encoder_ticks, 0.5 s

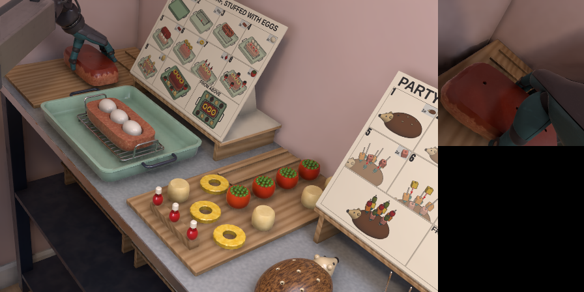R joints -52 90 307 -29 -65 53, 649 644 43, 0 0 -100, 100 9 0, 91, tips 15 -8 122, 21 99 120, 4 97 123, -13 97 120, -28 100 99. Torso joints 605. Base. Camera 82 -802 731, 51 69 -52, 84 -53 12
1462,3072,307,1723,1307,2646,91,15,-8,122,21,99,120,4,97,123,-13,97,120,-28,100,99,605,0,0,2048

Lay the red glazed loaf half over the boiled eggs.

1462,3080,307,1725,1300,2642,76,16,33,121,20,82,123,4,84,123,-12,92,121,-28,101,99,605,0,0,2048
